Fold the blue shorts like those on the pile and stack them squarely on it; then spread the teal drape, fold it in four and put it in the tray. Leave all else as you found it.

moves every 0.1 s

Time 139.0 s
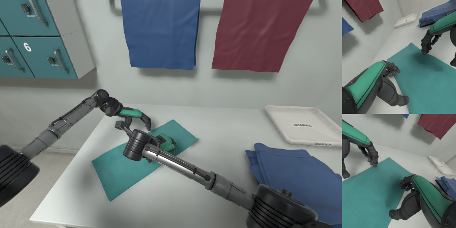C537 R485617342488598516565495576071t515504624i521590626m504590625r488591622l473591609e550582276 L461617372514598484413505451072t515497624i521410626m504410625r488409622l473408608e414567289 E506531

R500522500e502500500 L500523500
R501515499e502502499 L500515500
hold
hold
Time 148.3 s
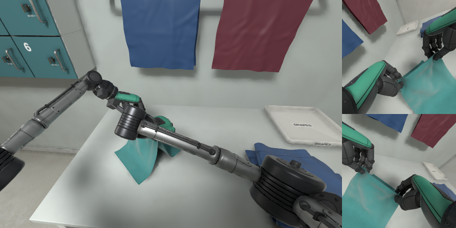C537 R485596342490598518565492576000t517543623i522558625m505558625r488552620l472555609e552570284 L463596370516598487413508451000t517457622i520443626m504447624r488451621l473449609e408562288 E506531

R502470502502497497500e501486507 L499469500502498497500
R503470502502497497500e501486506 L500469499502497497500
R504470502503496496500e503486506 L500470499503496497500
R507471503503495496500e507486506 L502471500503495496500
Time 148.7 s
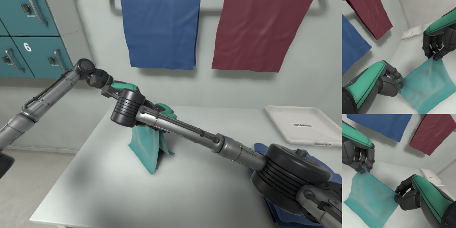C537 R487584343493597521561487578000t517543623i522558625m505558625r488552620l472555609e553564287 L463584370520598491416513448000t517457622i521443626m504447624r488451621l473449609e405559287 E506531

R510473505504494496500 L504474500504494496500
R514475507504493496500 L507475500504493496500
R517477507504492496500 L509477500504492496500
R520479508504492496500 L512479499504492496500e492496495
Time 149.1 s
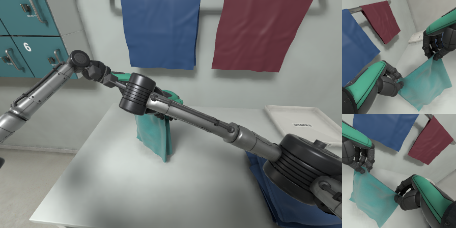C537 R493573346497596527551479584000t517543623i522558625m505558625r488552620l472555609e558559288 L466572370527596500423522440000t516457622i521443626m504447624r488451621l473449609e402558285 E506531

R521481508504491497500 L513481499504491496500
R523483509505491497500 L514482500504491496500
R524484510505490497500 L515484500504490497500
R524486511505490497500 L516486500505490497500
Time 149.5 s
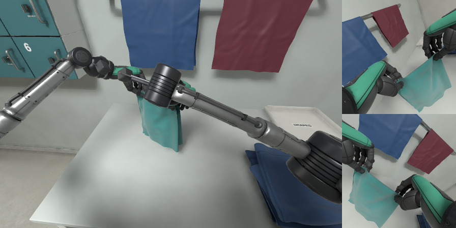C537 R502566350497595532538471588000t517543623i522558625m505558625r488552620l472555609e569557288 L472566370531595509433529432000t516456622i521443626m504447624r488451621l473449609e400557284 E506531

R525487511505490497500 L517487499505490497500
R525489510505490497500e532495491 L518490499505490497500
R526491511505490497500 L519491500505490497500
R527493511505490498500e530502487 L521494500505490498500
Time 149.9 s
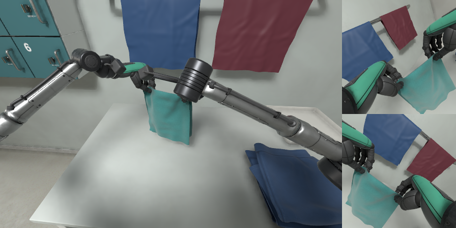C537 R512562355496592538524464590000t517543623i522558625m505558625r488552620l472555609e581555285 L479562371533592521444537426000t516456622i521443626m504447624r488451621l473449609e399558283 E506531

R528495512505490498500e529505484 L521495500505490498500
R528496512505490498500 L522495500505490498500
R527495513505490498500 L522495501505490498500
R527496512505491499500 L523497500505490499500
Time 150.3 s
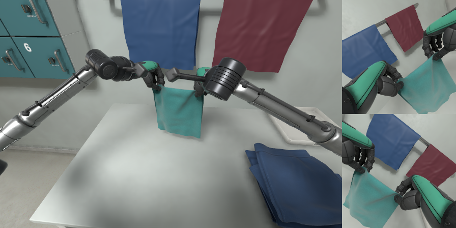C537 R522560360493590544511457590000t517543623i522558625m505558625r488551620l472555609e593556278 L488560372532590531456543421000t516456622i521443626m504447624r488451621l473449609e403559285 E506531

R528497513505491499500 L523497501505490499500
R528498513505491499500 L524497501505491499500
R528498513504491499500 L524497501505491499500
R528499513504491500500 L524497501504491499500
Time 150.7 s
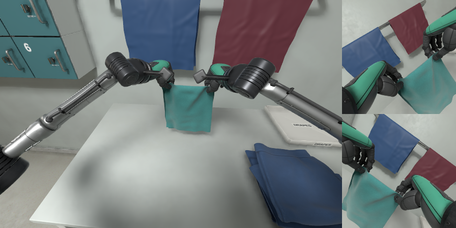C537 R533559366489587548499452588000t518543623i522558625m505558625r488551620l472555609e602556271 L498559373528587541467549420000t516456622i521443626m504447624r488451621l473449609e410562288 E506531

R528499513504491500500 L525498501504491499500
R528499513504491500500 L526499502504491500500
R528499513504492500500 L526499502504491500500
R526499512504492500500e514493487 L524499501504492500500
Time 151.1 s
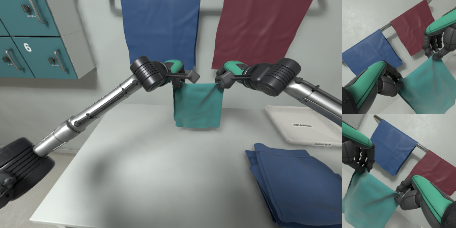C537 R543558371483584551488447584000t518543623i522559625m505558625r488551620l472555609e608555265 L508558374524584549477554419000t516456622i521443626m504447624r488451621l473449609e420565292 E506531

R523500511503493500500e512493489 L522499501504493500500e522501508
R519500509502495501500e508494492 L517500501503495500500
R514500507502496501500 L512499501502496500500
R507500503 L506500500
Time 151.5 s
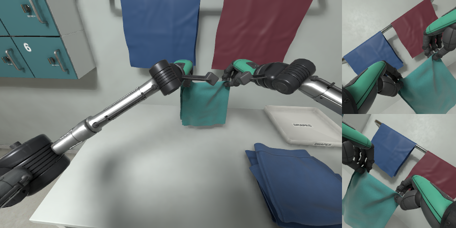C537 R550558374479583552482444581000t518543623i522559625m505558625r488551620l472555609e612552262 L514558374520582553482557419000t516456622i521443626m504447624r488451621l473449609e428565295 E506531

hold
R500499500
R500499500
hold
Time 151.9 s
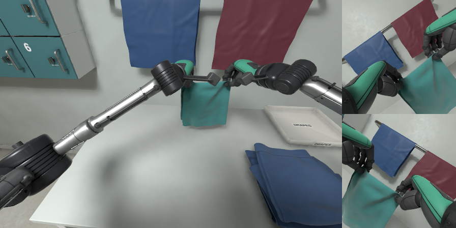C537 R550558374479583552482444581000t518543623i522559625m505558625r488551620l472555609e612552261 L514558374520582553483557419000t516456622i521443626m504447624r488451621l473449609e429565295 E506531

hold
hold
hold
hold
hold
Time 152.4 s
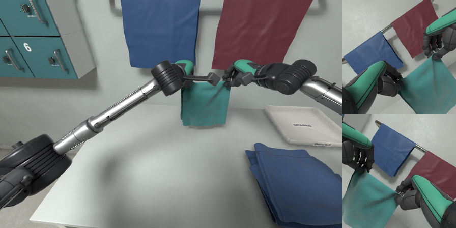C537 R550558374479583552482444581000t518543623i522559625m505558625r488551620l472555609e612552261 L514558374520582553483557419000t516456622i521443626m504447624r488451621l473449609e428565295 E506531

hold
hold
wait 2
B500499500
B501493499
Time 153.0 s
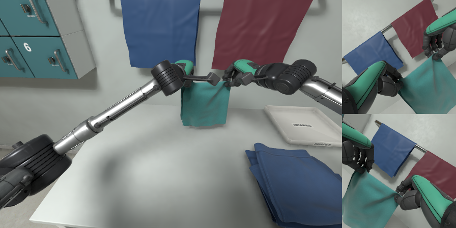C537 R550558374479583552482444581000t518543623i522559625m505558625r488551620l472555609e612552261 L515558374520582553483557419000t516456622i521443626m504447624r488451621l473449609e429565295 E506531

B503484498
B505474497
L505500500 B506466495
B507457494
